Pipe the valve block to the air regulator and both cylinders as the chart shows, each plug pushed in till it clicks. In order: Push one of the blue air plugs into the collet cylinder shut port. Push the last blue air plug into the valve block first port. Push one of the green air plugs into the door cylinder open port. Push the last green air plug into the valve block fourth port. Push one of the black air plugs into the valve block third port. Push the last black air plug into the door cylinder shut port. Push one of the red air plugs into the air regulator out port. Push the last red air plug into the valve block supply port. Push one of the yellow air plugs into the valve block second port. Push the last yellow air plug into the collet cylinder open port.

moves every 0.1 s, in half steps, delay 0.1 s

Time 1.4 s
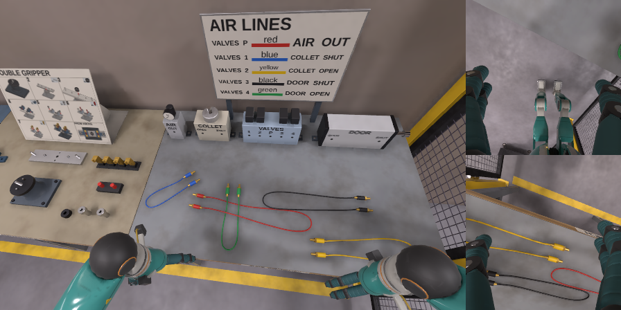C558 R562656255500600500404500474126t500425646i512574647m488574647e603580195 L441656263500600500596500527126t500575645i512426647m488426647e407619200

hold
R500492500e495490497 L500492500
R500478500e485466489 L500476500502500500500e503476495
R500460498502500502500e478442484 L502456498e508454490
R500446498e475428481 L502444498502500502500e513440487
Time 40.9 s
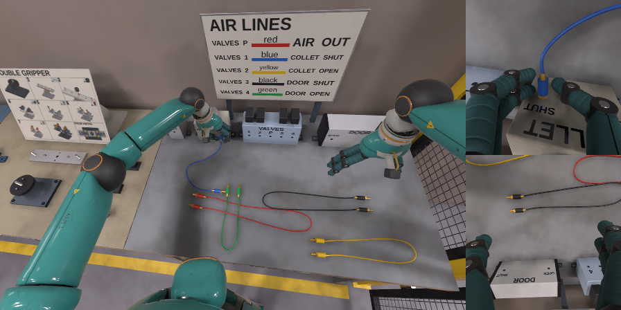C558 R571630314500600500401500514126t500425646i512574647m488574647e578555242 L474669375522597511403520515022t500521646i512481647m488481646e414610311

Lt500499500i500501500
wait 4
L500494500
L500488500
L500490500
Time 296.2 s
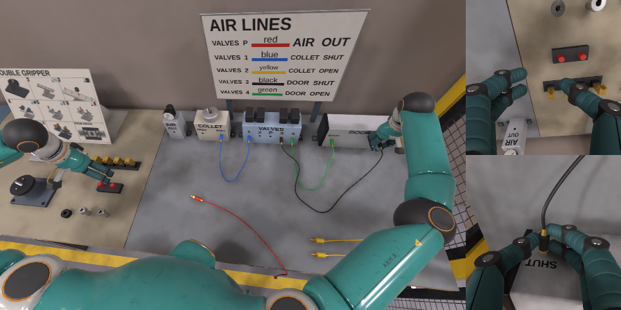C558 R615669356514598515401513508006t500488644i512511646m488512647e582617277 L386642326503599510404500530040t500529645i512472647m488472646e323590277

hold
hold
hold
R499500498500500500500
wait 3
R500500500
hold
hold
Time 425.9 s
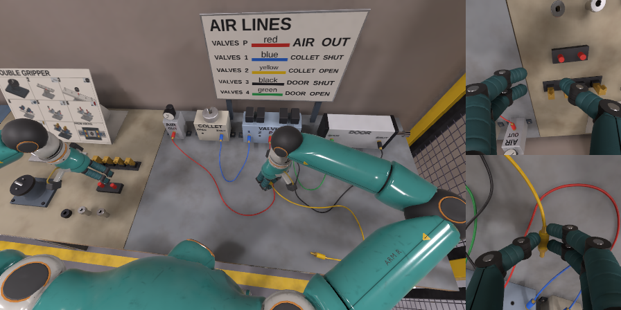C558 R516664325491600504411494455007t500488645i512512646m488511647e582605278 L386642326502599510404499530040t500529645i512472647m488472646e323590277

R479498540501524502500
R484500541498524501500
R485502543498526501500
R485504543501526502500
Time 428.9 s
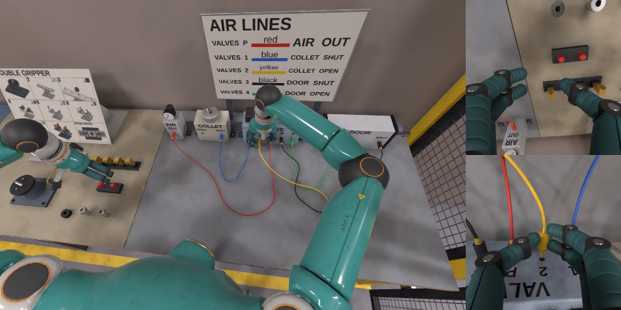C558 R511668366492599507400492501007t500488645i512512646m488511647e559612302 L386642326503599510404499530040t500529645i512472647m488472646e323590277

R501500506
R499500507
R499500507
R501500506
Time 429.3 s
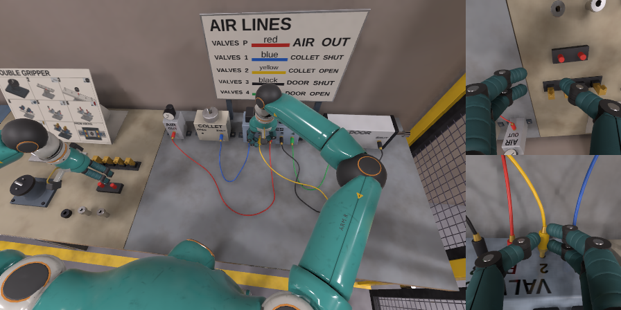C558 R511668367492599507400492501007t500488645i512512646m488512647e558612302 L386642326503599510404500530040t500529645i512472647m488472646e323590277

R501500506
R501500506
R502500508
R502500508
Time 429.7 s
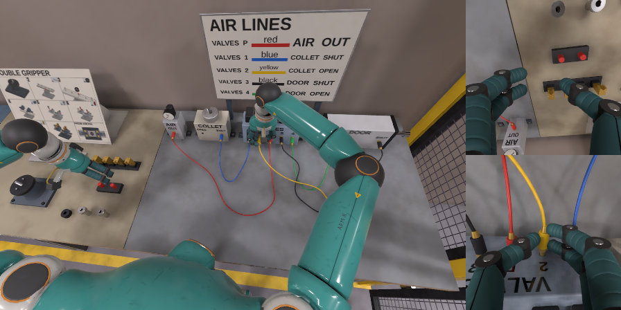C558 R511668368492599506400492501007t500488645i512512646m488512647e558612303 L386642326503599510404500530040t500529645i512472647m488472646e323590277

R502500508
hold
hold
hold
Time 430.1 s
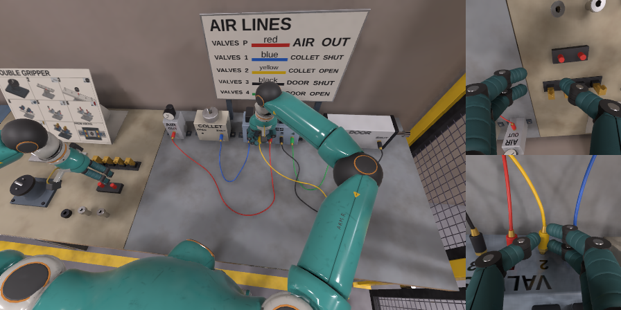C558 R511668369492600506400492501007t500488645i512512646m488512647e557612303 L385642326503599510404500530040t500529645i512472647m488472646e323590277

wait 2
R501500502t500513494i500490496m500489495
R500500500t500517492i500487495m500486494
Rt500512495i500491497m500490496
Rt500501499i500499499m500499499
Rt500494500i500505500m500505500
Rt500493500i500506500m500506500
Rt500493501i500506501m500506501
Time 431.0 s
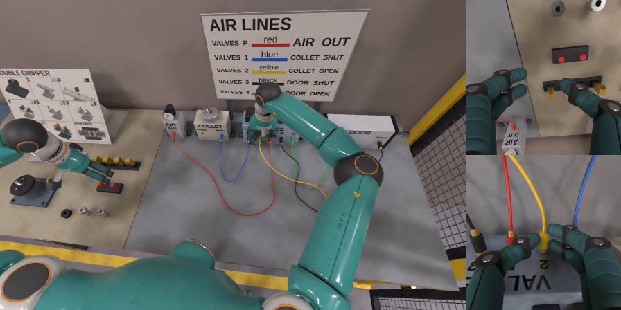C558 R511668369492599507400492501009t500487645i512512646m488513646e557612303 L386642326503599510404500530040t500529645i512472647m488472646e323590277

Rt500497501i500503501m500503501
Rm500501500
hold
R500500500503504501500t500501500
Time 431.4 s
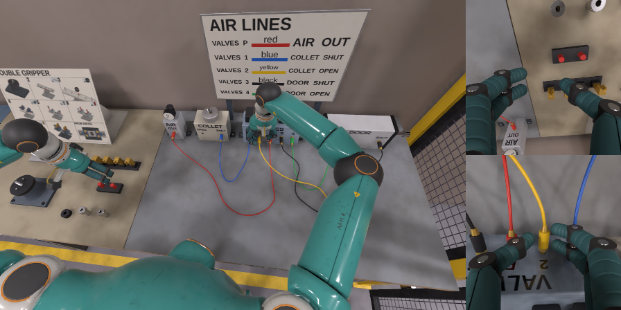C558 R511668369492599507400492501019t500481646i512517647m488517647e557612303 L386642326503599510404500530040t500529645i512472647m488472646e323590277

R499502498507506501500
R499504498509508500500
R500504500509508500500e509494495
R500504500509508500500
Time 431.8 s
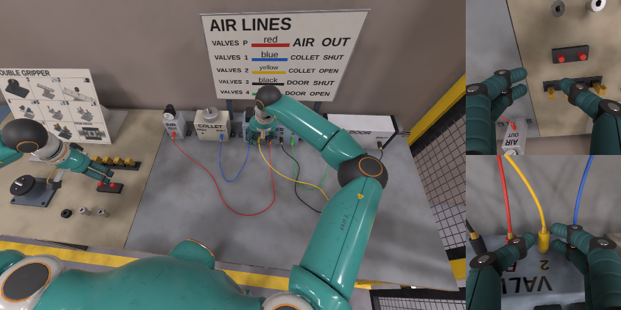C558 R511669369493599513401492506018t500482646i512517647m488517646e560612301 L386642326503599510404500530040t500529645i512472647m488472646e323590277

R500502500508506498500
R499504498504504500500
hold
hold
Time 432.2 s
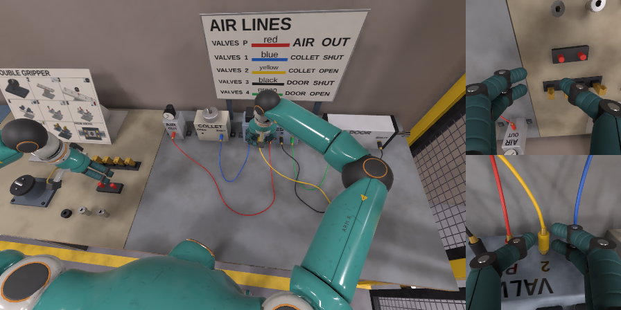C558 R511669369494598517401492509018t500482646i512517647m488517646e561611300 L386642326503599510404500530040t500529645i512472647m488472646e323590277

Rt500504500i500495500m500496500
Rt500505500i500494500m500495500
Rt500505500i500494500
Rt500505500i500494499m500495500
Rt500502499i500498499m500499499
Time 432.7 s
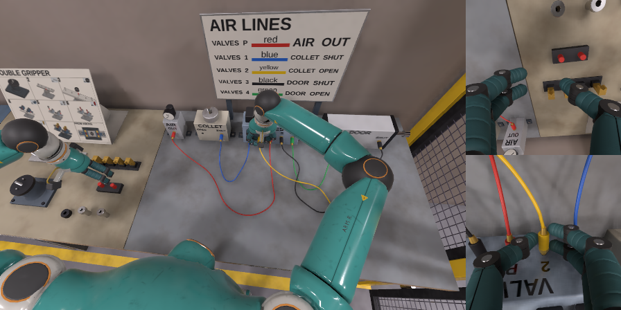C558 R511669369494598517401492509011t500486646i512513647m488514647e561611300 L386642326503599510404500530040t500529645i512472647m488472646e323590277

Rt500511495i500491496m500492497
Rt500520489i500484492m500485493
Rt500526485i500479490m500480491
Ri500480491
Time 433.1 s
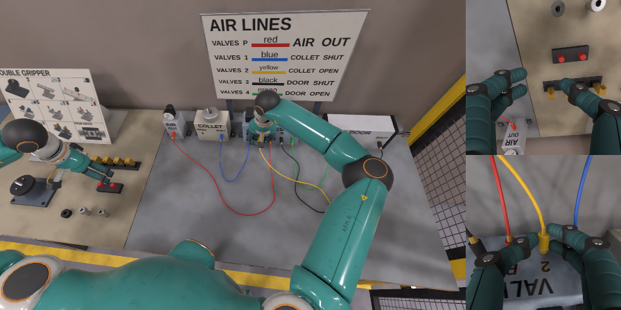C558 R511669369494598517401492509007t500488645i512511646m488512646e561611300 L386642326503599510404500530040t500529645i512472647m488472646e323590277

Rt500523487
Rt500523487i500481491
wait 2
R501500502
R503500505
R502500508
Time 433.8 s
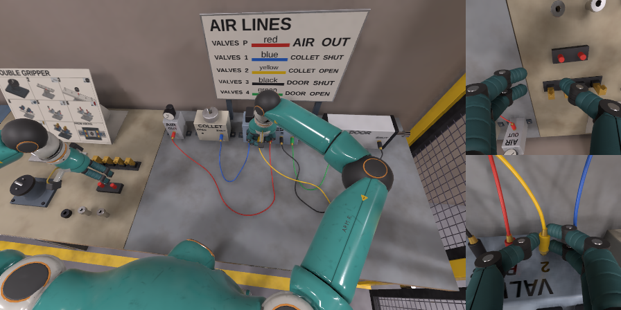C558 R511669369494598517401492509006t500489644i512511646m488512646e561611300 L386642326503599510404500530040t500529645i512472647m488472646e323590277

R503498510
R502498512
R503498514
R504498516
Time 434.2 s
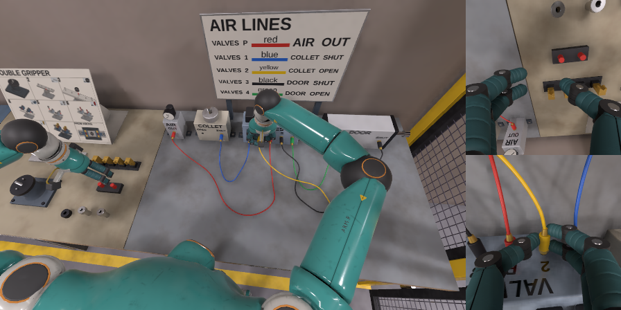C558 R511669369494598516401492509006t500489644i512511646m488512646e560612301 L385642326503599510404499530040t500529645i512472647m488472646e323590277

R504498516
R504498519
hold
R503498514
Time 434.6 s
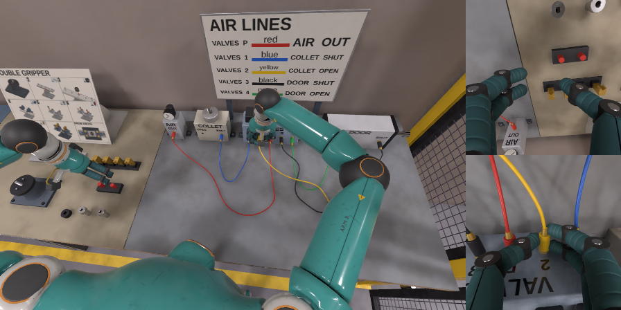C558 R511669370494599516401492509006t500489644i512511646m488512646e559612301 L386642326503599510404499530040t500529645i512472647m488472646e323590277

hold
hold
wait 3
R502498508
R500498504
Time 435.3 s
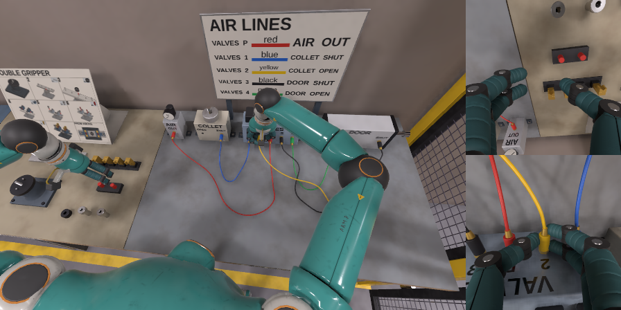C558 R511669370494598516401492509006t500489644i512511646m488512646e559612301 L385642326503599510404499530040t500529645i512472647m488472646e323590277

R500498500
R500498496
hold
hold
